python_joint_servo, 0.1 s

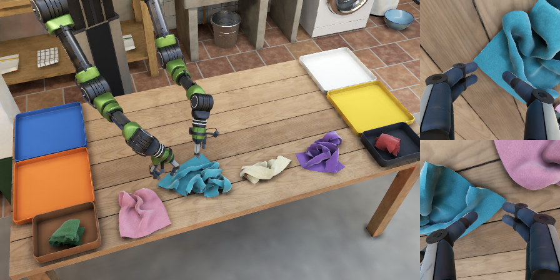R joints -1 37 57 35 -74 116, 717 -149 79, 0 0 -100, -49 -87 0, 40, tips 0 -29 145, 12 28 146, -12 28 147. L joints -12 33 62 26 -64 137, 698 47 74, 1 0 -100, 65 -76 0, 40, tips 0 29 145, 12 -28 147, -12 -28 147. Torso joints 657. Base. Camera 1617 -609 1393, -53 41 -74, 62 79 0
right.servo_j([-0.018, 0.641, 0.994, 0.618, -1.290, 2.028])
right.gripper.move(0.040)
right.move_thumb(0.000, -0.029, 0.145)
right.move_index(0.012, 0.028, 0.146)
right.move_middle(-0.012, 0.028, 0.147)
left.servo_j([-0.207, 0.575, 1.089, 0.454, -1.114, 2.390])
left.gripper.move(0.040)
left.move_thumb(0.000, 0.029, 0.145)
left.move_index(0.012, -0.028, 0.147)
left.move_middle(-0.012, -0.028, 0.147)
torso.move(0.657)
base.move(0.000, 0.000, 0.000)

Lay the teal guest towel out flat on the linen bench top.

right.servo_j([-0.023, 0.653, 0.902, 0.639, -1.241, 1.958])
right.move_thumb(0.000, -0.029, 0.146)
right.move_middle(-0.012, 0.027, 0.147)
left.servo_j([-0.211, 0.578, 1.027, 0.451, -1.049, 2.393])
left.move_thumb(0.000, 0.028, 0.145)
left.move_middle(-0.012, -0.028, 0.146)
